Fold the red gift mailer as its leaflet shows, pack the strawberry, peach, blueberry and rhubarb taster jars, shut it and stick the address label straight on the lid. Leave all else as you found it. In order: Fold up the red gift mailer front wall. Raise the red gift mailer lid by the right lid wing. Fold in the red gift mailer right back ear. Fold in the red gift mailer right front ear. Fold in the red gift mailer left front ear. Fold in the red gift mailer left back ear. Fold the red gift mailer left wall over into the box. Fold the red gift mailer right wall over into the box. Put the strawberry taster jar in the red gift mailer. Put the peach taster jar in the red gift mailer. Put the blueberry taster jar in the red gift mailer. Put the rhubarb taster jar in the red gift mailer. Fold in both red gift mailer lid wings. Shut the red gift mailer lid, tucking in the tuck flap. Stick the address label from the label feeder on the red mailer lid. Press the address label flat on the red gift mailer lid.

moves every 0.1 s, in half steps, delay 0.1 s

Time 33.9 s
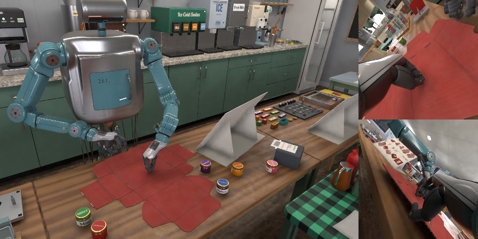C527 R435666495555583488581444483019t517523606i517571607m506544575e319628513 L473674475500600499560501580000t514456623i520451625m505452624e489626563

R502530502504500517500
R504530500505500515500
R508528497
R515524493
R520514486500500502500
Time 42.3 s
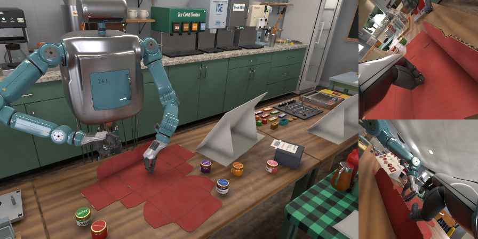C527 R434651473563578500578437501019t516523607i517571607m506544575e319604475 L473674474499600499560501580000t513456623i520451625m505452624e489626563

R548502423499502526500
R546504422499502526500
R546506422501502526500
R548510423501502526500
R550520425499500524500
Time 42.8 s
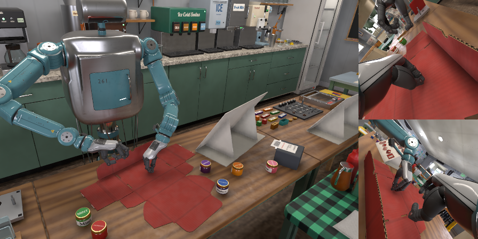C527 R445653454545589500589455500019t516523607i517571607m506544575e339588457 L473674474499600499560501580000t513456623i520451625m505452624e489626563

R552526427498500522500
R550526427498500522500
R550526427498502522500
R552528427498502522500e633492532
R549528439498500518500
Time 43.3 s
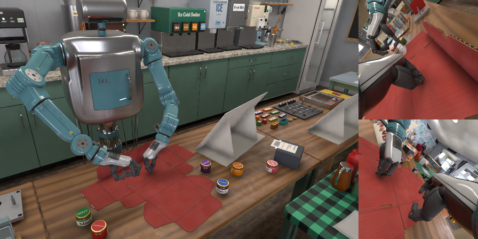C527 R457659435527596500596473500019t516523607i517571607m506544575e373571453 L473674474499600499560501580000t513456623i520451625m505452624e489625563

R539530456499500512500
R530534467
R525534470500502504500
R520526478
hold
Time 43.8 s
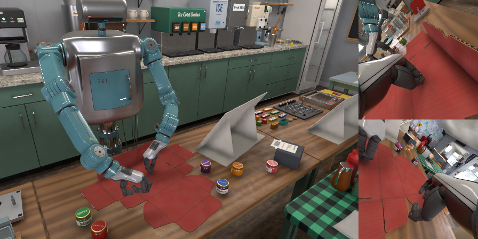C527 R467666424518598500598482500019t516523607i517571607m506544575e393586464 L473674474499600499560501580000t513456623i520451625m505452624e489625563

hold
hold
hold
hold
hold
R500502500 L497518506 B501501500
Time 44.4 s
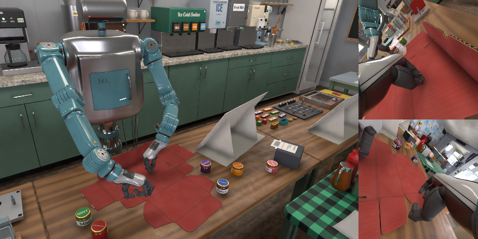C527 R468668423517598499598483499019t516523607i517571607m506544575e396593469 L473674474499600499560501580000t513456623i520451625m505452624e489625563

R498502504 L495518510 B502501500
R495502508 L495518514 B505500500
R493500509 L492518519 B507499500
R489500513 L490518521 B509500500
R488500517 L485518525 B511500500
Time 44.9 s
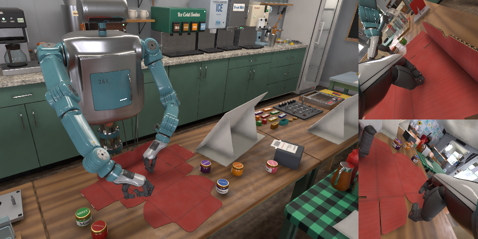C527 R468668423517598499598483499019t516523607i517571607m506544575e394587463 L473674474499600499560501580000t513456623i520451625m505452624e490626563

R488500521 L485518527 B513500500
R486502523 L483518528 B514500500
R483502524 L483518530 B514500500
R483502526 L483518530 B515500500
R483500524 L483518532 B516500500
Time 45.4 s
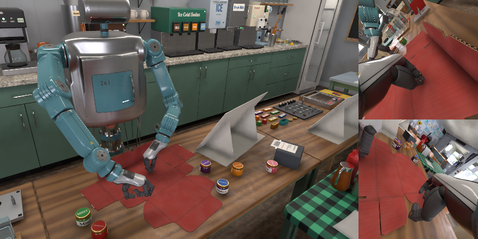C527 R468668423517598499598483499019t516523607i517571607m506544575e391580451 L473674474499600499560501580000t513456623i520451625m505452624e494629563

R483500524 L483518532 B516500500
R483502524 L483518530 B515500500
R483500524 L483518528 B514500499
R484502520 L485518527 B513500499
R486502519 L485518525 B512500500
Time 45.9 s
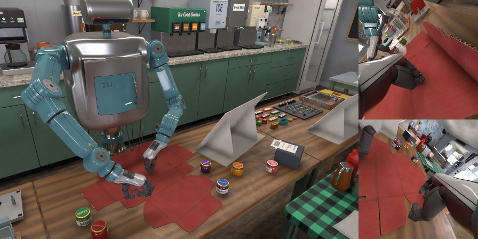C527 R468668422517598499598483499019t516523607i517571607m506544575e388577441 L473674474499600499560501580000t514456623i520451625m505452624e498631562

R488502517 L488518521 B510500500
R493500513 L490518517 B508500500
R493500509 L493518513 B506500500
R495502506 L495518510 B504500500
R498502502
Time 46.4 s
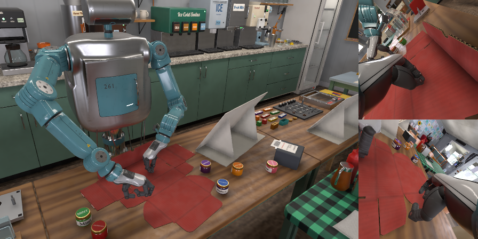C527 R468668422517598499598483499019t516523607i517571607m506544575e386576435 L473674474499600499560501580000t514456623i520451625m505452624e500632562

L500518504
hold
hold
R507512493 L500500498500500500500
R516522486
R518528484 L500502498
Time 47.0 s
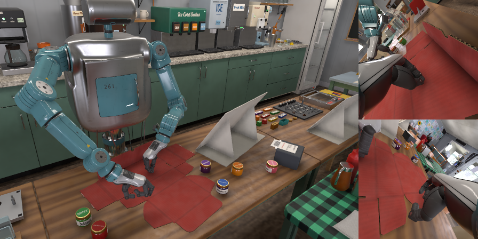C527 R468669422517598499598483499019t516523607i517571607m506544575e387577435 L473674474499600499560501580000t514456623i520451625m505452624e500632562

R518526486
R518526486
R517524488
R511516491
R504506496
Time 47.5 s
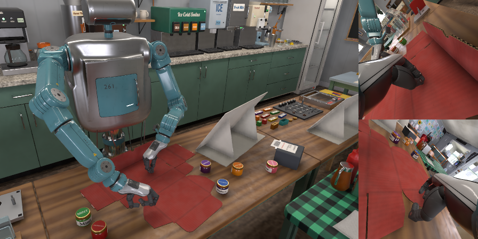C527 R473675418517598500598483499019t516523607i517571607m506544575e395584439 L473674473499600499560501580000t514456623i520451625m505452624e500632562

hold
hold
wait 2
R498502500
hold
hold
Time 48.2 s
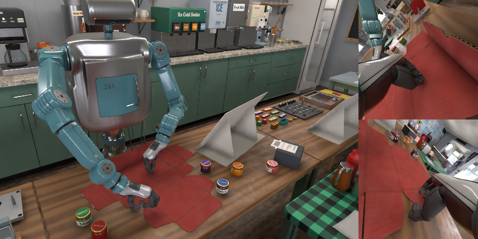C527 R473676417517598499598483499019t516523607i517571607m506544575e395585440 L473674473499600499560501580000t514456623i520451625m505452624e500632562

hold
R500504504
R501508506
R501512508
R503510508
R502506504
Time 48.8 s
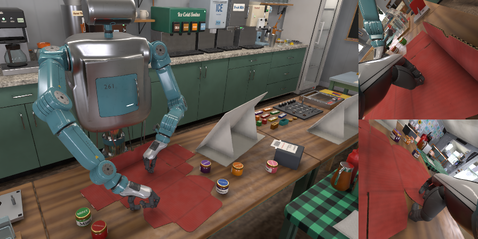C527 R473678419517599500598483499019t516523607i517571607m506544575e395586440 L473674473499600499560501580000t514456623i520451625m505452624e500632562

hold
R500502500
hold
hold
R500504500t501499499
R500506500
R500506500t501499500
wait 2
R506504501t501499501
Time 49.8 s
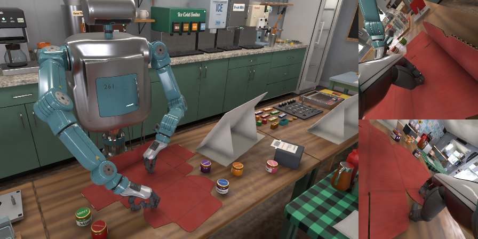C527 R474679419517599499599483499020t517523605i517571607m506544575e396587440 L473674474499600499560501580000t514456623i520451625m505452624e500632562

R510504501
R514504501
R514504501t501500501
R514504501t500500501
R514504501
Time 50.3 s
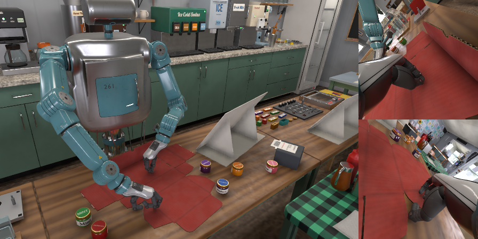C527 R476678419517599499599483499020t517522606i517571607m506544575e398587442 L473674474499600499560501580000t514456623i520451625m505452624e500632562

Rt500500501
hold
hold
R500502502498500498500t500501501
R500498502495500493500
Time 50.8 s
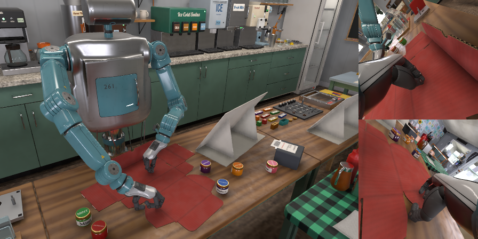C527 R478678419517599499599483499020t517522606i517571607m506544575e400587442 L473674474499600499560501580000t514456623i520451625m505452624e500632562

R500494502493500491500
R500490502491500489500
R500484504489500487500
R498482502487500487500t500501499
R496478502486500484500t500500499
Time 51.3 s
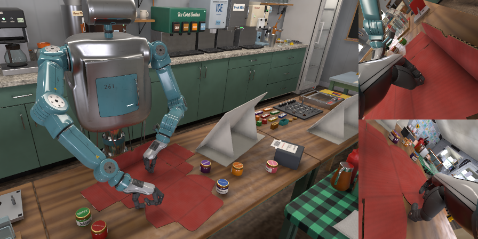C527 R478676420526596491597474501020t517523607i517571607m506544575e392589440 L473674474499600499560501580000t514456623i520451625m505452624e500632562

R496478504486500484500
R496484502489500489500
hold
hold
hold
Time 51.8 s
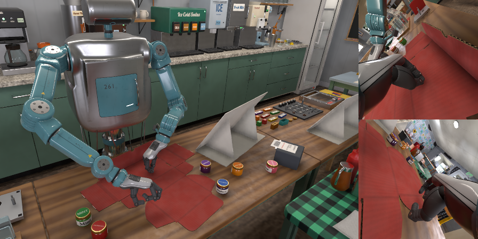C527 R477672419534593483594466504020t517523606i517571607m506544575e381595440 L473674474499600499560501580000t514456623i520451625m505452624e500632562

hold
R502500502511500509500t499494500i499505500
R504498500520500520500t500497500i500503500
R505494494524500525500t499493502i499507502
R501494494522500524500t499491508i499509508
R499494494514502516500
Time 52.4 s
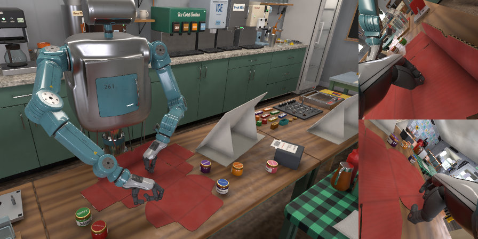C527 R478672420524597494597476501026t516519607i516576608m506544575e391585438 L473674474499600499560501580000t514456623i520451625m505452624e500632562

R500496496
Rt499498502i500501501
hold
hold
hold
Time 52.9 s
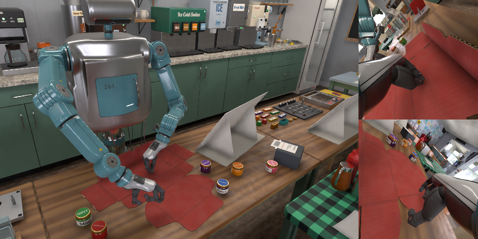C527 R477671420517599500598483498039t515510615i515584616m506544575e398579439 L473674474499600499560501580000t514456623i520451625m505452624e500632562

hold
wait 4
R500508502499498486500
R500514502501498476500
R494514495500500480500
hold
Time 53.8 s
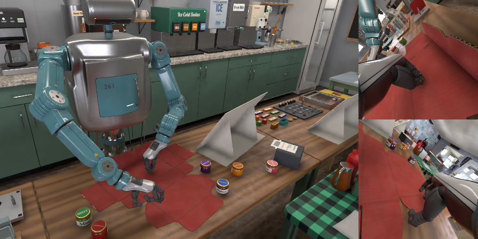C527 R478672420527596500596473499039t515510615i515584616m506544575e393585439 L473674474499600499560501580000t514456623i520451625m505452624e500632562

hold
hold
hold
R500504500
R500508502
R502510502
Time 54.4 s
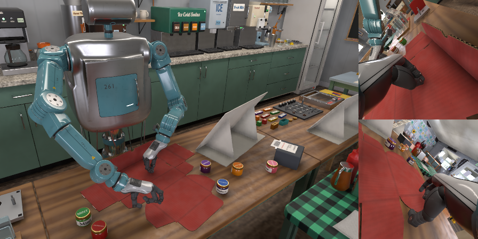C527 R478673420529596500596471499039t515510615i515584616m506544575e391588439 L473674474499600499560501580000t514456623i520451625m505452624e500632562

R502508500
R500504500
hold
Rt501499499
hold
Rt501499500
R504500498
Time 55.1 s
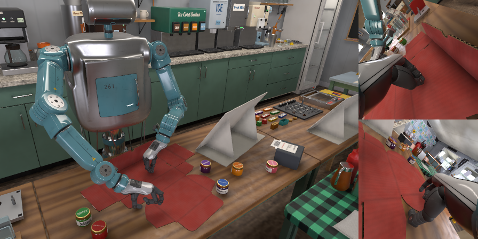C527 R478674420529596500596471499039t515510614i515584616m506544575e392589440 L473674474499600499560501580000t514456623i520451625m505452624e500632562

R508500499
R512500499
R512502501
R512502501
R512502499
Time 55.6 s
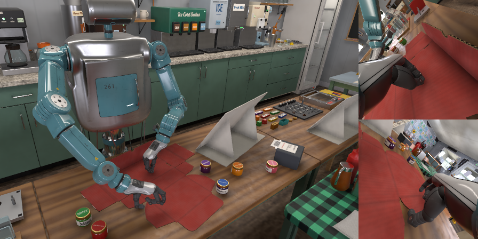C527 R480674420529596500596471499039t515510615i515584616m506544575e394590441 L473674474499600499560501580000t514456623i520451625m505452624e500632562

R510502499
hold
hold
R502500502498500498500
R502496502494500495500t499500500
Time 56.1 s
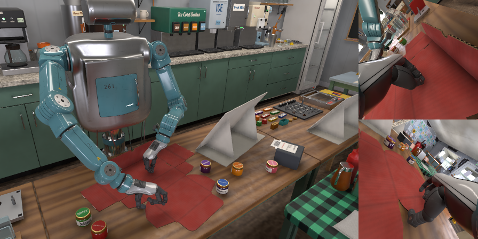C527 R481674420529596500596471499040t516509615i515584616m506544575e396590442 L473674474499600499560501580000t514456623i520451625m505452624e500632562

R500492502495500493500
R500490504495500491500
R498490504493500491500
R498488504491500491500
R496484504489500489500
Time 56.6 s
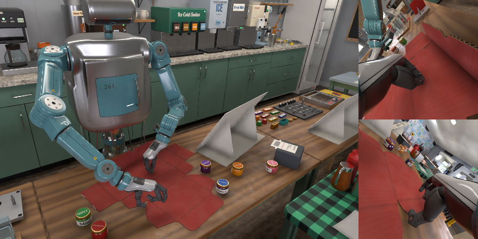C527 R481672420535594494594465501040t515509615i515584616m506544575e390592440 L473674474499600499560501580000t514456623i520451625m505452624e500632562

R496484502489500489500
R496490500493500493500
hold
hold
hold
R496468498t501497506i500506508 L498472500500496500500t505478489i499516492m500506496
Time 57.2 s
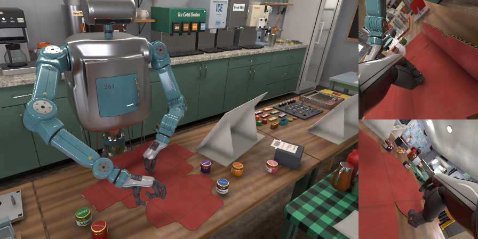C527 R481669420540591488592460503040t515509615i515584616m506544575e383595440 L473674474499600499560501580000t514456623i520451625m505452624e500632562

R489438493500504500500i500504506 L498444500502492502500t503488495i500508496m500501498
R479424486504512502500t500496507i500506507 L498436502502484504500t502505500i500494500m499492501
R472430483509518507500t498496504i500500502 L496446504503476508500t501506501i500495500m499494501
R468434481511522509500t500496503i500505502 L493450505503472508500t501511501i500491500m499491501
R466438480511524509500t501498501i500500501 L494450503503470508500t501506502i500496501m500496501
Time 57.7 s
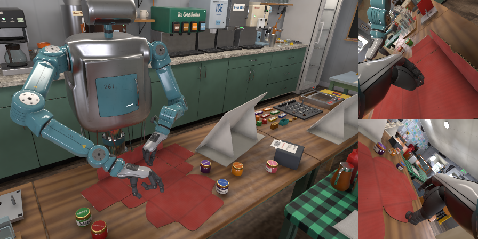C527 R477656418537592488592462496048t515504623i515591624m506544575e376585435 L472663474496600500551502586000t514458623i521446625m505446625e500632562

R466436478511524509500t503494501i500505501 L493450505503470508500t500509501i500492501m500492501
R466434478511524509500t500499500i500500501 L493450505505470509500t500504500i500497500m500497500
R466432478509524511500t499494500i500505500 L495452506505470509500t500508500i500493500m500493500
R468436481509522509500t499491499i500509499 L496456504503472508500t500511500i500489500m500489500
R479458488507514507500t500489499i501511498 L498472502502482504500t500511500i500489500m500489500
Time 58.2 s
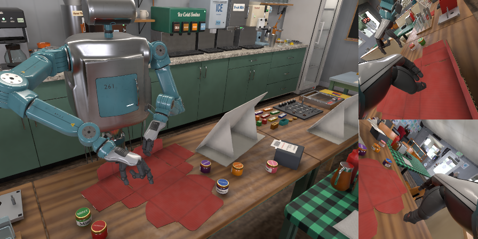C527 R468639413527596489592471472055t515499624i515595626m506544575e367569432 L470650475488599502526501597017t515469624i521437625m504437625e497633561

hold
R500500500i500502499
Rt500499500
hold
hold
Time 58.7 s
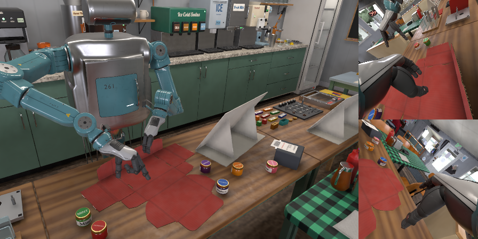C527 R465634411524597491590475466071t515488623i515603625m506544575e366563432 L470646476486599501518501598038t515480624i521426625m504426625e495634560

hold
R502498498 L498500500
hold
L498500500
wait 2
B495500500
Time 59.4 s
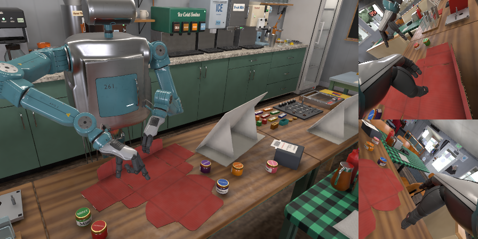C527 R465633411524597491590475466070t515488623i515602625m506544575e366563432 L469646476486599501518501598038t515480624i521426625m504426625e495634560

B483500500
B468500500
B458500500
B459500500
B469500500
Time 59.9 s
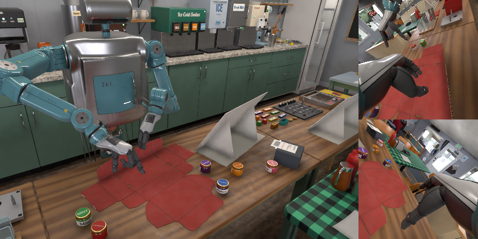C527 R458633421524597491590475466070t515488623i515602625m506544575e360563442 L463646486486599501518501598038t515480624i521426625m504426625e489634569

R502504496500500500500
hold
hold
hold
hold
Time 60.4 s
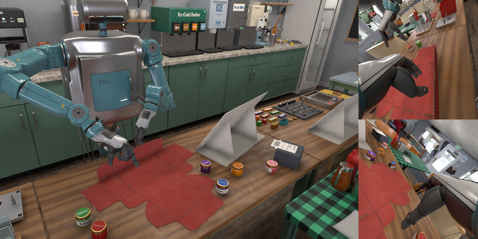C527 R454634427524597491590475466070t515488623i515602625m506544575e355563448 L459647492486599501518501598038t515480624i521426625m504426625e484634576

hold
hold
hold
Ri501504499m500500504
Ri503504499m499501520
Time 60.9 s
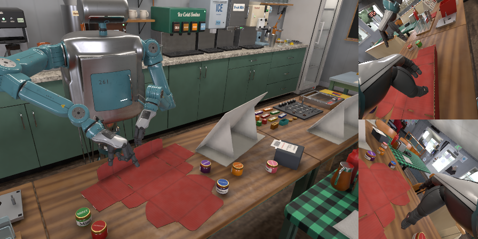C527 R454633427524597491590474466070t515488623i515602625m506544575e355563448 L459646492486599501518501598038t515480624i521426625m504426625e484634576

Ri505504499m498528543
Ri505502500m498555544
Rm499552526
Rm500535507
Rm500516500
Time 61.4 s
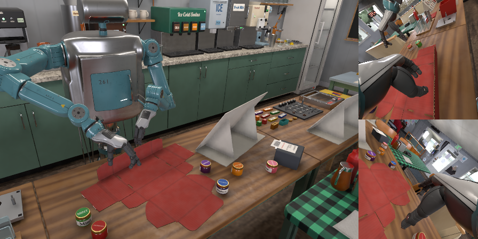C527 R454633427524597491590474466095t515488623i521606624m504590626e355563448 L459646492486599501518501598038t515480624i521426625m504426625e484634576

Rm500508499
hold
hold
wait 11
R506498503502502498500
R513496507504504496500
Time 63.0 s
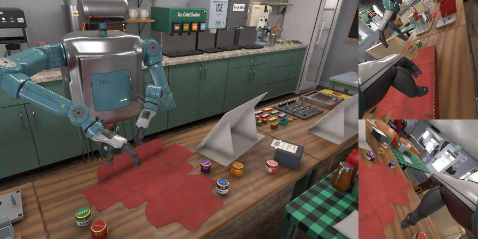C527 R454633427524597491590474466096t515488623i521606624m504606625e355563448 L459646492486599501518501598038t515480624i521426625m504426625e484634576

R521494512509506495500
R528492517513508493500e510522501
R536488520515510490500
R542486524519512488500e514536501
R545482527524514486500e516542502
